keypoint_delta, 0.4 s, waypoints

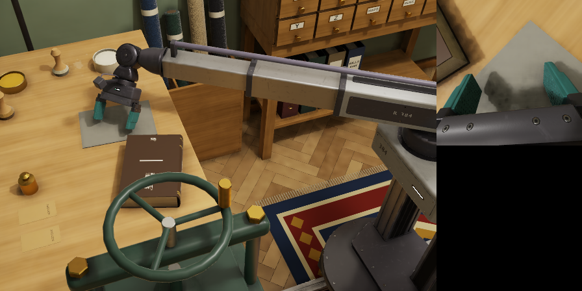R -293 990 1021, -26 72 -64, -93 0 38, 94. Base. Camera 1024, 0 73 68, 100 0 0

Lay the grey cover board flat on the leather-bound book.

R498502495503508509503509509 B500500500
